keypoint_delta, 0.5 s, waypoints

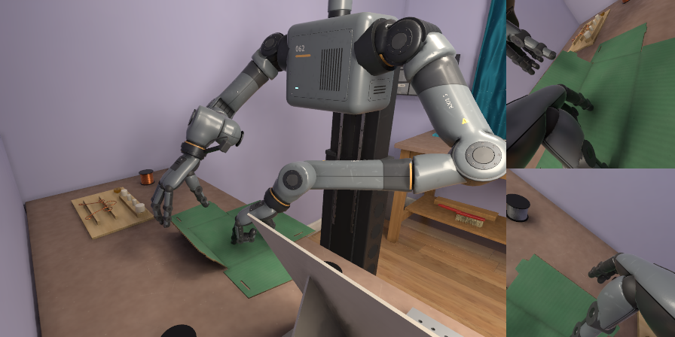R -174 331 630, 10 99 5, -79 11 -60, 94, tips 17 -8 123, 29 102 125, 6 105 125, -18 103 121. L -11 429 631, -2 100 1, 99 2 -13, 64, tips 17 10 121, 28 -98 126, 6 -44 75, -13 -41 67. Base. Camera 445, -1 34 94, 100 2 0

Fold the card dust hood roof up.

R456510482523479502547508524t500506501i499496500m500492500r500493500 L501505500497500499506501498t501497501i499504501r500500499 B500500500
